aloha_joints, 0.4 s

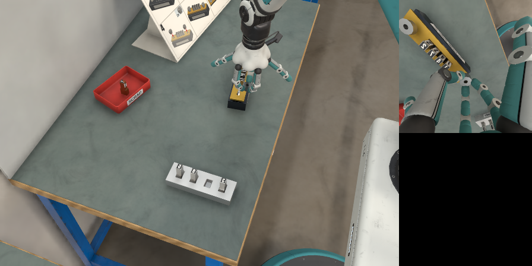R joints 43 50 97 0 32 -137, 460 -372 951, 0 0 -100, -8 100 0, 22, tips 0 -15 146, 112 -36 130, 12 16 149, -13 17 149, -113 -37 129. Torso joints 863. Base. Camera 305 443 1783, 21 -57 -80, -94 -35 0
[0.748, 0.881, 1.698, -0.005, 0.564, -2.392, 0.14, 0.000, -0.015, 0.146, 0.112, -0.036, 0.130, 0.012, 0.016, 0.149, -0.013, 0.017, 0.149, -0.113, -0.037, 0.129, 0.863, 0.000, 0.000, 0.000]

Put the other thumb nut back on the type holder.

[0.727, 0.911, 1.648, 0.003, 0.584, -2.666, 0.05, 0.000, -0.012, 0.145, 0.112, -0.036, 0.129, 0.010, 0.013, 0.147, -0.011, 0.014, 0.147, -0.113, -0.037, 0.129, 0.863, 0.000, 0.000, 0.000]
